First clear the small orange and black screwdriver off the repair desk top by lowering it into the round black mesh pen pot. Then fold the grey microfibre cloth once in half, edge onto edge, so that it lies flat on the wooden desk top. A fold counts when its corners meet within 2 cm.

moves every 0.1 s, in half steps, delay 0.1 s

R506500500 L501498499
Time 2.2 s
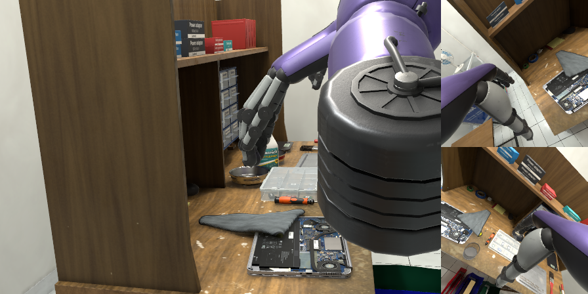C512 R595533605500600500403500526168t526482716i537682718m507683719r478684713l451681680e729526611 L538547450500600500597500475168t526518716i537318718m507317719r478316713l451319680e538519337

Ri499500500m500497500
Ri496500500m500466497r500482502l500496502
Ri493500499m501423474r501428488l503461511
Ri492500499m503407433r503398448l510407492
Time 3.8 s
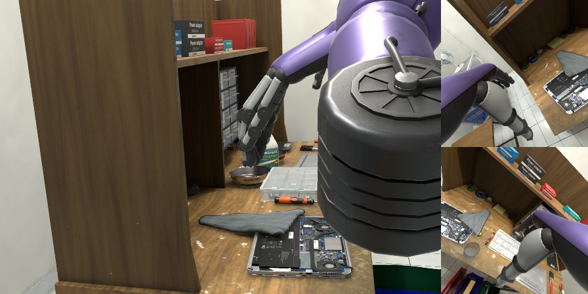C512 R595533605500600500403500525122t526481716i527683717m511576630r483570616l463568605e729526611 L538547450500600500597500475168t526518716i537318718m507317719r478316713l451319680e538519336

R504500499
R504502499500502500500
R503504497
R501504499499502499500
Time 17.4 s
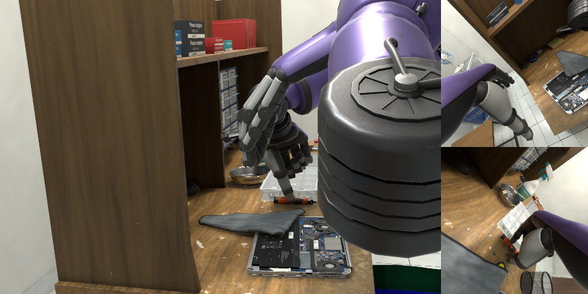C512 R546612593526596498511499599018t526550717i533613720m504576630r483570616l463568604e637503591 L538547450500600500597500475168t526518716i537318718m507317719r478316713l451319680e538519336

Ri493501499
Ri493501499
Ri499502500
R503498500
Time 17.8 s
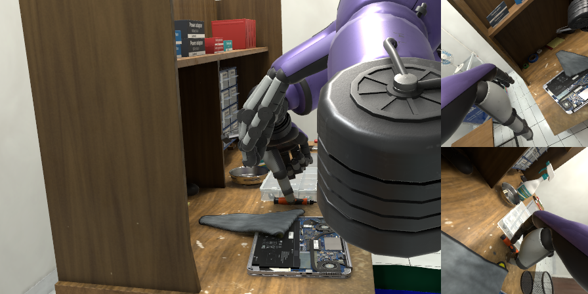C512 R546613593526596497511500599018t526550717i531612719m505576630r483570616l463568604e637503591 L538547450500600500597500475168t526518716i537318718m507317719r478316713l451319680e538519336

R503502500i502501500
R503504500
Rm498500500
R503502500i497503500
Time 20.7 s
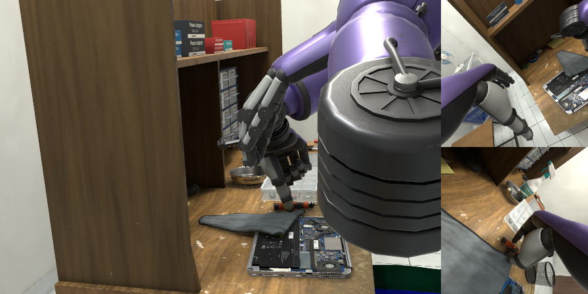C512 R543615583526596497511500599020t526550717i527618720m509574627r483570616l463568604e632505588 L538547450500600500597500475168t526518716i537318718m507317719r478316713l451319680e538519336

R485508521507486501500m500502502
R493518510504492501500
R500514503503496503500m500501502
Ri499498500m501501502
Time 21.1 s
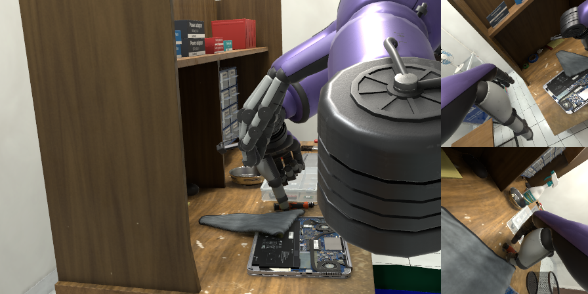C512 R540617588527596503502497600019t526550717i528615719m509575628r483570616l463568604e631505587 L538547450500600500597500475168t526518716i537318718m507317719r478316713l451319680e538519336

hold
Rt500501500m501501501
Rt500503500i499496500
Rt500504500i499495500
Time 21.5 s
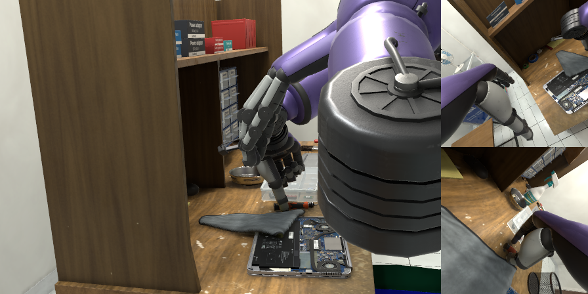C512 R540617588526597503501496600019t526550717i527615720m510576630r483570616l463568604e632506587 L538547450500600500597500475168t526518716i537318718m507317719r478316713l451319680e538519336

Ri500495500
Rt500504500i500494500
Rt500504500i500494500
Ri500494500
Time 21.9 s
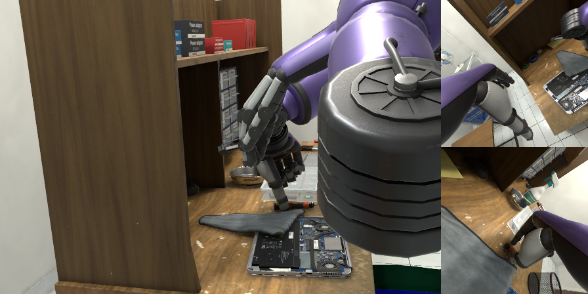C512 R540618588526597503501496600013t526554718i527609720m511576630r483570616l463568604e632506588 L538547450500600500597500475168t526518716i537318718m507317719r478316713l451319680e538519336

Rt501504500i501494500
Rt501505500i501494500
R503502500t501500500i500498499
R503504500t501506498i500493497m500500498r500501498l500501499
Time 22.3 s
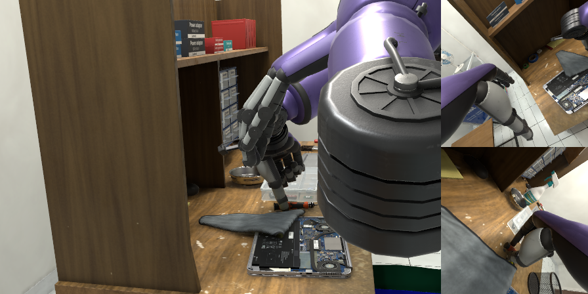C512 R540617588526597503501496600007t526557718i528603720m511576630r483570616l463568604e632506588 L538547450500600500597500475168t526518716i537318718m507317719r478316713l451319680e538519336

R503506500t502512496i502487495m500499494r500500495l501501496
R504506501t503518495i503483495m500499494r500500495l501501495
R504506501m500500494r500500495l501501496
Rt503517495i502485495m500500494r500500495l501501496
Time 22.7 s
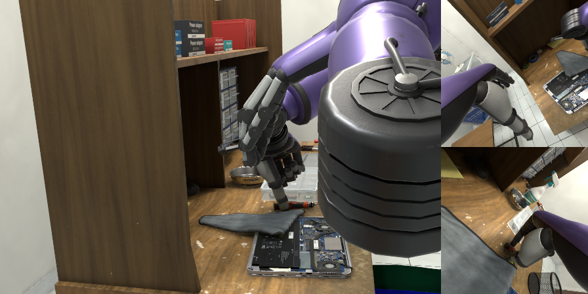C512 R540618588526597503501497600005t525557717i528600719m511576625r483570612l463569600e632506588 L538547450500600500597500475168t526518716i537318718m507317719r478316713l451319680e538519336

R506508500m500500495r499501495l501501496
Ri502486495m500500495r499501495l500501496
Rt503517496m500500495r499501495l500501496
Rm500500495r500501495l500501496
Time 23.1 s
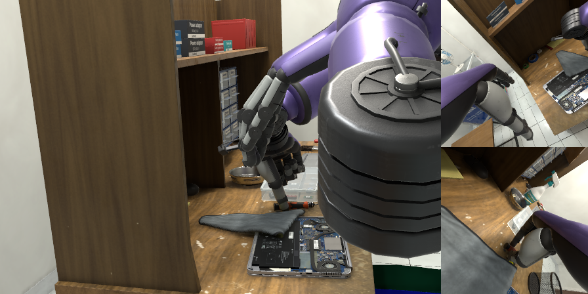C512 R540618588526597503501497600005t525557717i528600719m511577619r483571606l463571595e632506588 L538547450500600500597500475168t526518716i537318718m507317719r478316713l451319680e538519336

Rm500500495r500501495l500501496
Rm500501495r500502497l500501497
hold
Rm500502497r499503498l500501499
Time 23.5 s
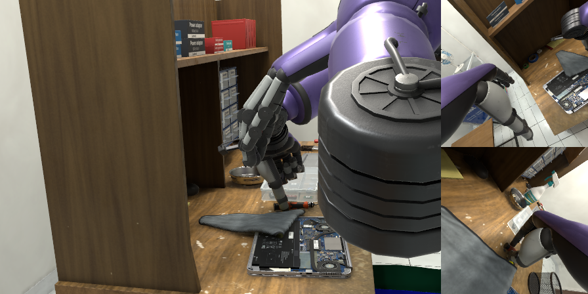C512 R540618588526597503501497600005t525557717i528600719m511577613r483572600l462572590e632506588 L538547450500600500597500475168t526518716i537318718m507317719r478316713l451319680e538519336

hold
R503494500500500500500
R503466500
R506434500t503515496i502488496r500502499
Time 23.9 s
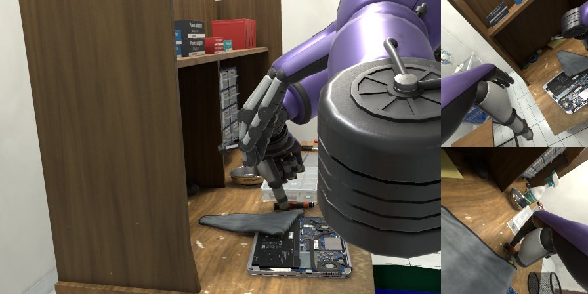C512 R540617588526597502501497600006t526557717i528600719m511579610r482574598l461573589e632506588 L538547451500600500597500475168t526518716i537318718m507317719r478316713l451319680e538519336

R511414497500498503500t503516495i502486495e501470496
R515416495497496506500t503517495e516466504
R524432498492492514500t502517495
R532448498488488521500
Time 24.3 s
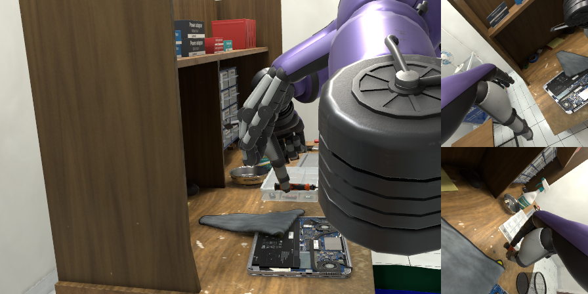C512 R542601588521598503499498600006t527557717i528600719m511579610r483576598l461573589e638498591 L538547450500600500597500475168t526518716i537318718m507317719r478316713l451319680e538519336

R540454499485484527500
R542454496484484529500
R544456495481486529500
R544460498482486527500
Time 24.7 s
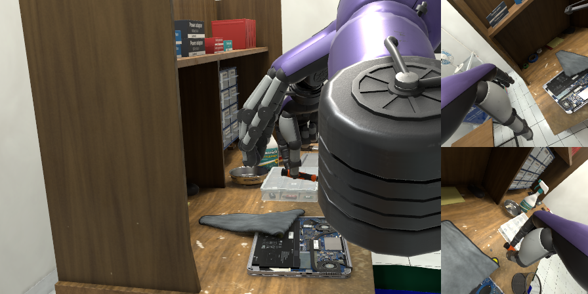C512 R548591586500600495486505599006t526557717i528600719m511579610r483576598l461573589e663498603 L538547450500600500597500475168t526518716i537318718m507317719r478316713l451319680e538519336

R544460498482484527500
R542458496482484527500
R542458496481484529500
R542460499481484529500
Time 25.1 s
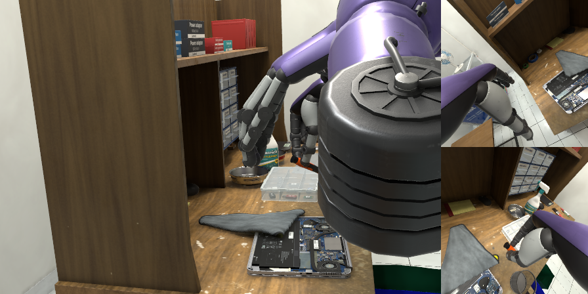C512 R555583585480596482472512595006t526557717i528600719m511579610r483576598l461573589e692505611 L538547450500600500597500475168t526518716i537318718m507317719r478316713l451319680e538519336

R542460499482484530500
R541460498482484530500
R542462496482484530500
R544464498482484530500
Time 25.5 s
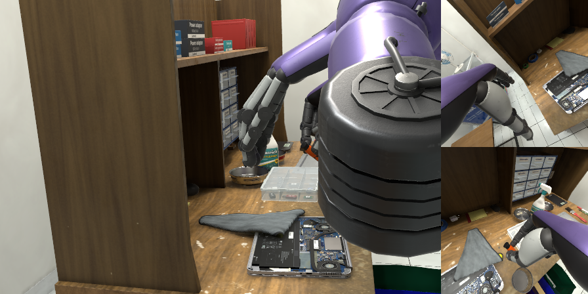C512 R562574583464588468457515589006t526557717i528600719m511579610r483576598l461573589e720516612 L538547450500600500597500475168t526518716i537318718m507317719r478316713l451319680e538519336

R547472498482484530500e597552474
R545478496482484533500
R544486498482484533500
R544492498482484530500
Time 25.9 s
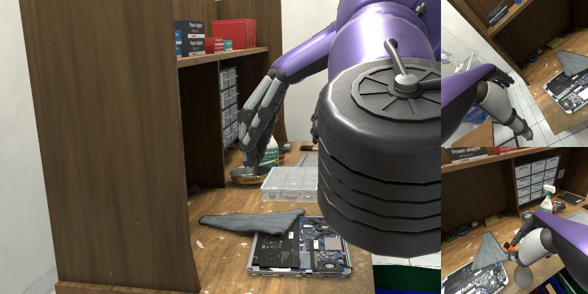C512 R570568581451574454443513581006t526557717i528600719m511579610r483576598l461573589e746529606 L538547450500600500597500475168t526518716i537318718m507317719r478316713l451319680e538519336

R547498498481484531500
R547502498482486533500e566542461
R547504498484486531500
R545504499484486531500
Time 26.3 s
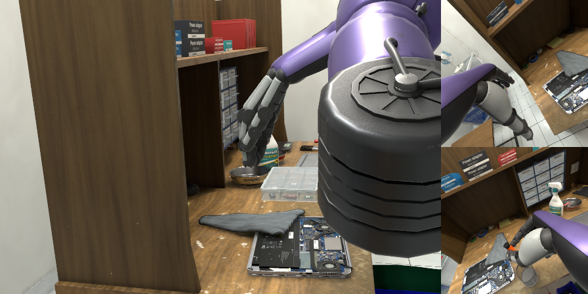C512 R579567579443556439431508572006t526557717i528600719m511579610r483576598l461573589e766539596 L538547450500600500597500475168t526518716i537318718m507317719r478316713l451319680e538519336

R542506502484488529500
R541506504483488526500
R530502501488492519500e498546487
R514500503493498510500e487514504
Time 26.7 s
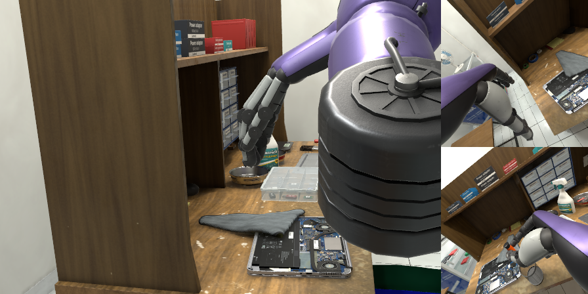C512 R587567578441537428423501564006t526557717i528600719m511579610r483576598l461573589e777552586 L538547451500600500597500475168t526518716i537318718m507317719r478316713l451319680e538519336

Re482486519
hold
R503498500
R501516499
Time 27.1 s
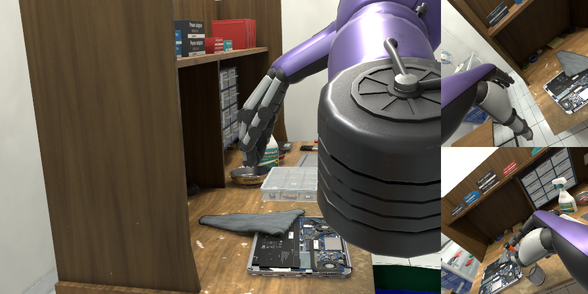C512 R587567578440535428423500564006t526557717i528600719m511579610r483576598l461573589e778556584 L538547450500600500597500475168t526518716i537318718m507317719r478316713l451319680e538519336

R500544494499500499500
R500568494
R501576499t500517495
R503574500e477528506
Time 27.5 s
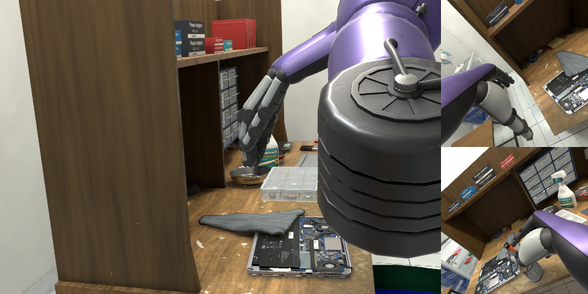C512 R587578577441535427422501563006t526557717i528600719m511579610r483576598l461573589e778557584 L538547450500600500597500475168t526518716i537318718m507317719r478316713l451319680e538519336

R504572501e479528505
R504562501e479518507
R506550500e480504512
R506530500e481492517
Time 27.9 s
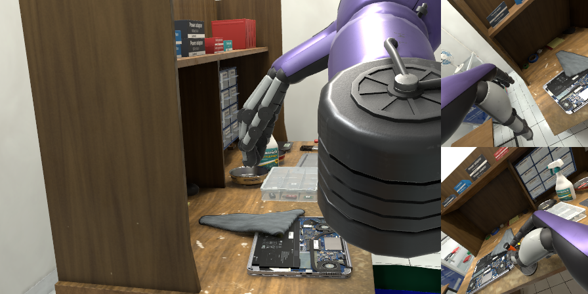C512 R586592577441533427422501563006t525558717i528600719m511579610r483576598l461573589e776567581 L538547451500600500597500475168t526518716i537318718m507317719r478316713l451319680e538519336

Re483480523
hold
hold
Rt502511497i501491497m500500499
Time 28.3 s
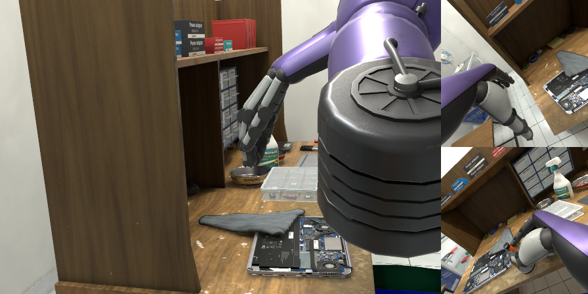C512 R587595577440534427423501564006t525558717i528600719m511579610r483576598l461573589e777568580 L538547450500600500597500475168t526518716i537318718m507317719r478316713l451319680e538519336

Rt501505499i501496499
Rt500499500i500499500m500500501
Rt500498500i500501500m500500501
Rt500497500i500502500
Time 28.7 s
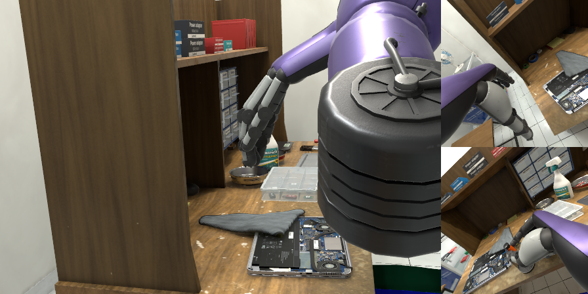C512 R587595577440535428423501564008t525556718i528602720m511579610r483576598l461573589e777567580 L538547450500600500597500475168t526518716i537318718m507317719r478316713l451319680e538519336

Rt500497500i499504500
Rt501497500i499508500m500498505r500497504l501498503
Rt501499500m500499506r500495506l500498504
Rm499498512r500497512l501497510
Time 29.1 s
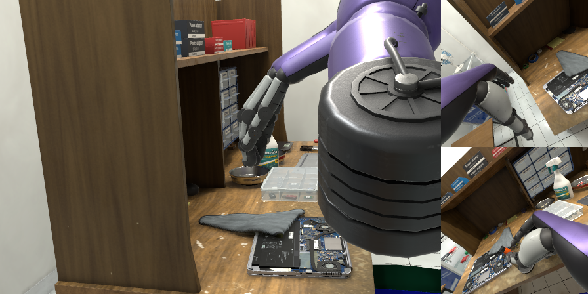C512 R587595577440535428423501564014t525552717i527607719m512578614r483573600l461572591e777567580 L538547450500600500597500475168t526518716i537318718m507317719r478316713l451319680e538519336

Rt501501500i499502500m499500508r500498510l501499506
Ri500501500m499502506
Rm499500504r500500504l500500503
Rm499500504r500500504
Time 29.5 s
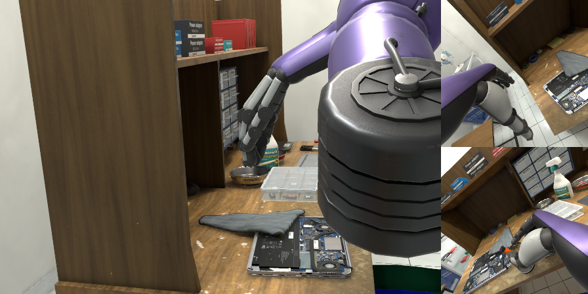C512 R587595577440535428423501564015t526553717i527611720m511578623r483570611l462570598e777567580 L538547450500600500597500475168t526518716i537318718m507317719r478316713l451319680e538519336

Ri500499500r500500504l501500503
Rm499500503l501500502
Ri501499500l501499502
R504480501m499499503
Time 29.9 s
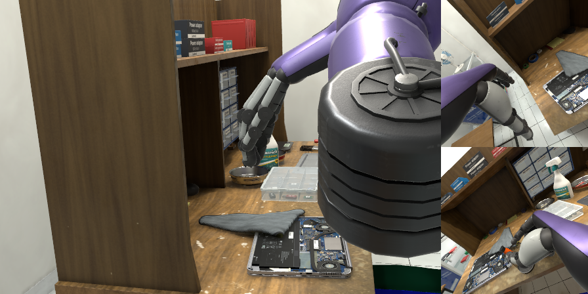C512 R587595577440535428423501564015t526553717i528611720m510577627r483570616l462570602e777567580 L538547450500600500597500475168t526518716i537318718m507317719r478316713l451319680e538519336

R506452506m499499502l501499502
R506432506i501499499m498499502
R507430504m498500501
R507432504i501500500m498500500
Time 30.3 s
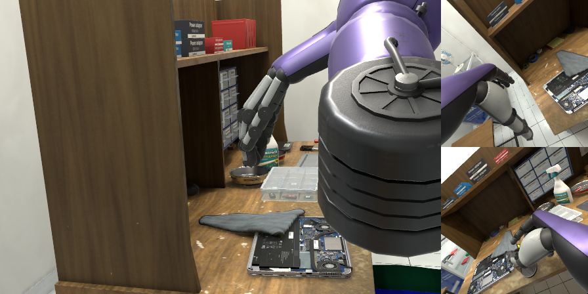C512 R588585579440535428424501565013t526553717i530610719m508576630r483570616l463569604e778563581 L538547450500600500597500475168t526518716i537318718m507317719r478316713l451319680e538519337

R507430504m498500500
R504446501
R504474499i500501500m498500500
Ri501501500
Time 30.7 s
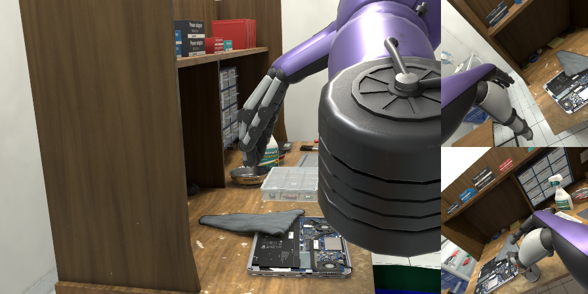C512 R589573580440536428424501565013t526553717i531610719m507576630r483570616l463569604e780556583 L538547450500600500597500475168t526518716i537318718m507317719r478316713l451319680e538519337

R501500499i501501500m498500499
Ri504502500m497500499
Rt500497501i503506502m497499501
Rt500481504i505520504m497501521
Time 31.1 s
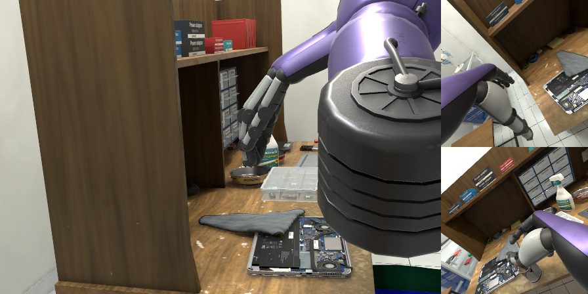C512 R589573579440535428423501564014t526553717i535609719m504577630r483570616l463569604e779557583 L538547450500600500597500475168t526518716i537318718m507317719r478316713l451319680e538519336

Rt500461504i507546504m497523558
Rt500442499i510552501m500573580
Rt501454497i508542497m499599562
Rt501468495i504526495m495573526
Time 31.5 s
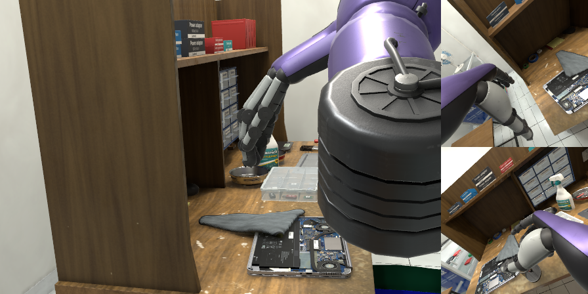C512 R589573580440535428423501564114t526503721i545663724m501624708r483570616l463569604e779557583 L538547450500600500597500475168t526518716i537318718m507317719r478316713l451319680e538519336

Ri500515496m503534502
Rt500494498i498508498m504513499
Ri497503499m506508500
Rm504504500
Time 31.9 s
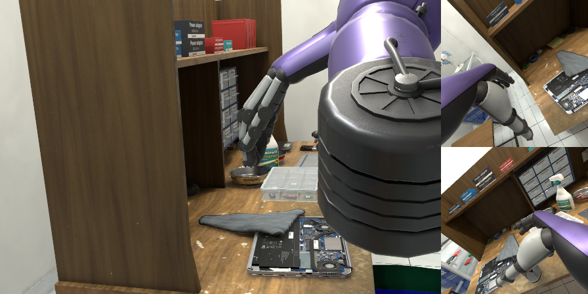C512 R589573580440535428423501564168t527482716i546683718m506681719r483570616l463569604e779557583 L538547450500600500597500475168t526518716i537318718m507317719r478316713l451319680e538519336

Ri498500500m502501500
Rm502500500
Ri499502499
R503498500m501500500
Ri499502499m501500500
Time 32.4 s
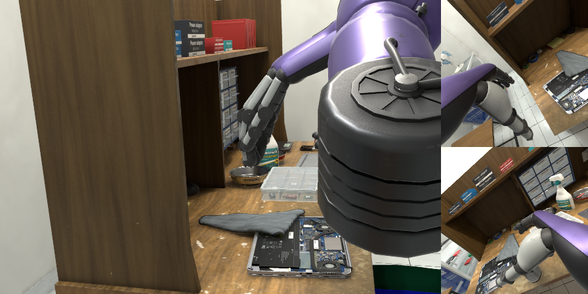C512 R589573580440535428423501564168t527481716i543680719m509683719r483570616l463569604e779557583 L538547450500600500597500475168t526518716i537318718m507317719r478316713l451319680e538519336

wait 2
Ri499505498m501500500
R496498499503498500500t500510502i499500500m501496500
R467498499513494496500t500518502i500492499m501488500e440460556
R435496498524488490500m500488500e404426588
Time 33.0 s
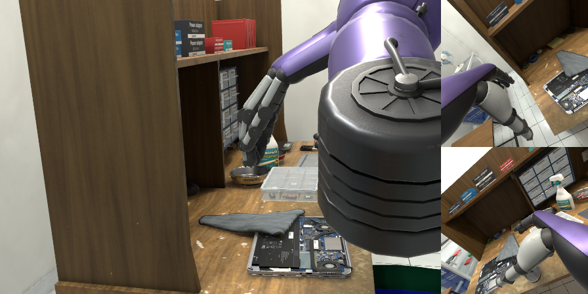C512 R588573580441535428423500563168t527484717i541676721m511682719r483570616l463569604e779557583 L538547450500600500597500475168t526518716i537318718m507317719r478316713l451319680e538519336

R416496494532486487500t499511500i500494498m500488500e382400600
R415496493535486487500t499510499i500491499m500488500e376396591
R418494496535488487500t500511500i500488500m500488500e371402579
R418496499535490487500t500512500i500487500m500488500
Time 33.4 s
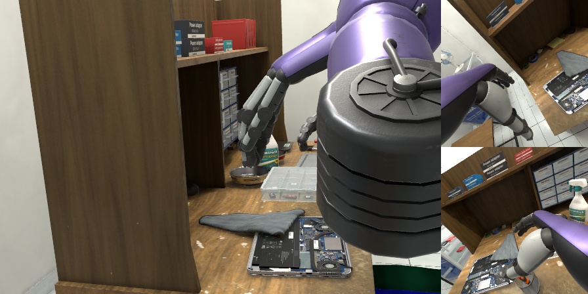C512 R573574579453553430416495553136t526503718i541665719m511666719r483570616l463569604e760543599 L538547450500600500597500475168t526518716i537318718m507317719r478316713l451319680e538519336

R418500496535490487500t500512500i500487500m500488500
R418500493537490488500t500510500i500487500m500488500
R418500493535490489500t500509500i500487500m500488500
R418506493535490489500t500509500i500488500m500488500
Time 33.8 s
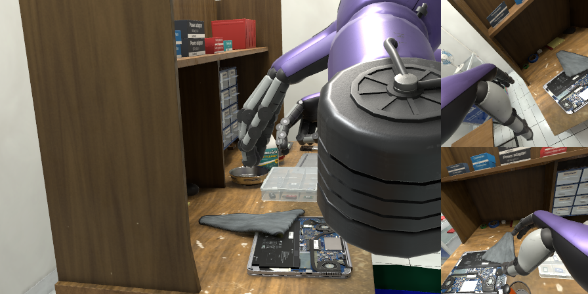C512 R556575578467573441409493542104t526518718i541647719m511650719r483570616l463569604e736526609 L538547450500600500597500475168t526518716i537318718m507317719r478316713l451319680e538519336

R418512493535492489500t500509500i500488500m500488500e357422515
R415516493534492491500t500509500i500488500m500488500e357426507
R412518493531492494500t500509500i500488500m500488500e353430497
R409528493530492495500t500509500i500488500m500488500e353438488
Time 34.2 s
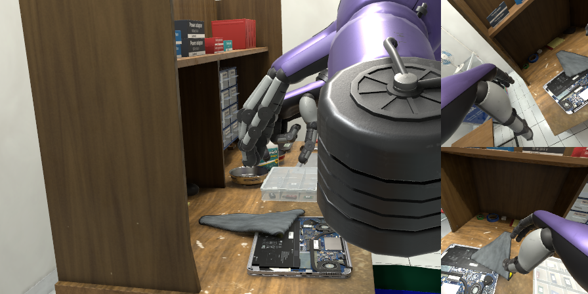C512 R538579578480588456405493530077t526529718i541631719m511634719r483570616l463569604e710511613 L538547450500600500597500475168t526518716i537318718m507317719r478316713l451319680e538519336

R408536495528494497500t500510500i500488500m500488500e353448480
R409542493527494495500t500510500i500495500m500489500e350460472
R412544493527494495500t500510500i500495500m500495500e354470464
R412544493528494497500t500500499i500498500e355478457
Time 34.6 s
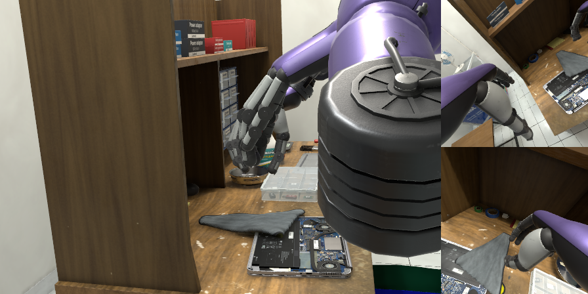C512 R519587577490595471402496520050t526541718i541617719m511618719r483570616l463569604e682500609 L538547450500600500597500475168t526518716i537318718m507317719r478316713l451319680e538519336

R412542493528494499500t500505499i500494500m500496499r500500497l500500498e358488452
R411542492528494500500t500501500i501500500m500499500r500500499l501500500e362494444
R412544493528494500500t501508499i500498499m500497499r500500498l500500498e363500437
R418542493527494498500t500501500i500502500m500501500r500500501l500500501e370508433
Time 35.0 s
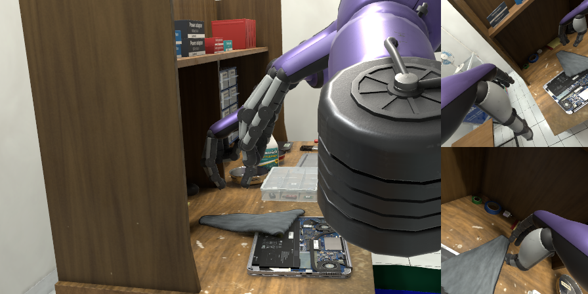C512 R501597577499599488401500512041t526547717i542613719m511614719r483570614l463569603e656496600 L538547450500600500597500475168t526518716i537318718m507317719r478316713l451319680e538519337

R449526495518496501500t500502500i499499500m500499500
R483508497510500507500t500505499i499497499m500497499r500501496l501501497
Rt500499500i500501500m500501500r500500501l501500501
Rt500498501
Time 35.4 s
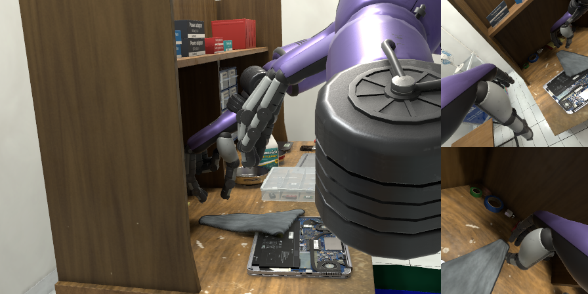C512 R489604576503600499400503508036t527551717i541613719m511613719r483571614l463569603e640496591 L538547450500600500597500475168t526518716i537318718m507317719r478316713l451319680e538519336

hold
Li498500500m500512500r500503500
Li495500500m500545491r500534500l501514507
Li492500499m501587458r501589476l506562509
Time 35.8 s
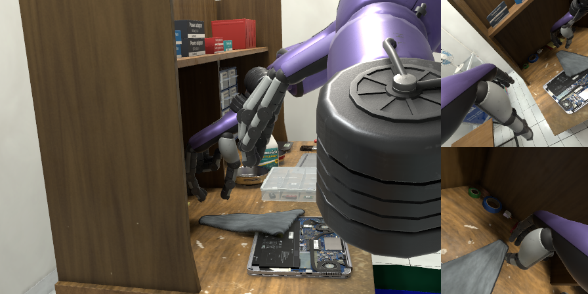C512 R489604576500600500400500508040t527549718i541615719m511615719r483570616l463569605e642495592 L538547451500600500597500475168t526518716i536318718m507320719r478317713l451319680e538519336

Li492500499m503587421r504605424l512605475
Lm504552432r503568410l510590429
Lr502521441l505542420
Lm501504488r501501482l502505453
